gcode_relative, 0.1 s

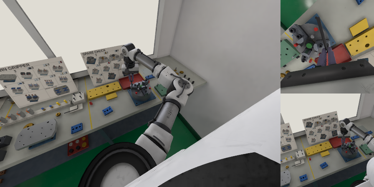R 763 -213 1014, 0 0 -100, 36 93 0, 7. Base. Head -26 49. Camera 240 -34 1478, 60 -29 -75, -44 -90 0

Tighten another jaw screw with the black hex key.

G91 G1 X0.0 Y0.0 Z0.0 A0.0 B0.0 C0.0 S0.0
